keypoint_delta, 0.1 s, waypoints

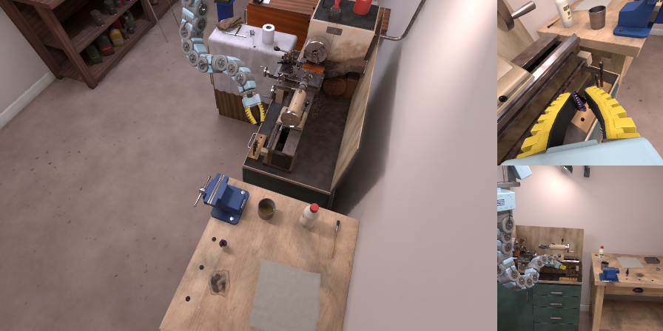R 46 1017 863, 30 56 -77, -93 0 -37, 17. Base. Camera 1117, 0 86 52, 100 0 0

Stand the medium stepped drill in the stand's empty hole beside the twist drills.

R499553497494501499503501503 B500500500
